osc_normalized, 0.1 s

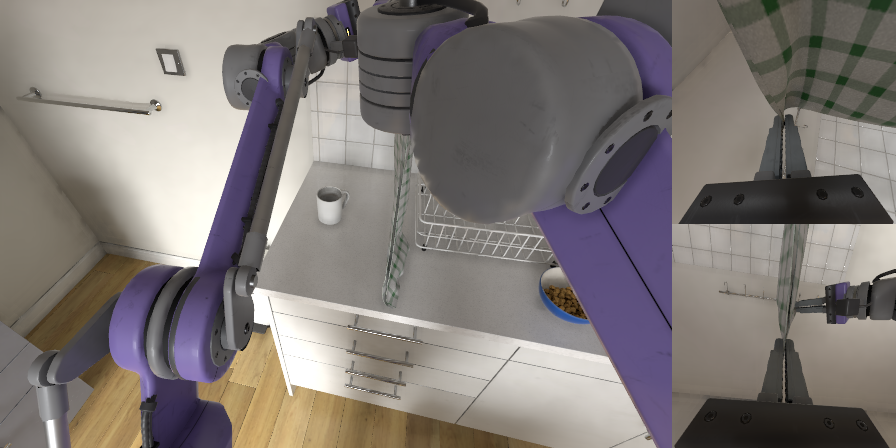R 514 22 632, 100 0 0, 0 100 -4, 3. L 702 44 598, 62 -75 25, 0 -32 -95, 3. Camera 37 18 707, 71 16 -69, 22 -98 0

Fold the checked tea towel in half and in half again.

[0.001, 0.046, -0.029, -0.004, -0.004, 0.000, 1.00, 0.002, 0.047, -0.028, 0.013, 0.005, 0.000, 0.88]
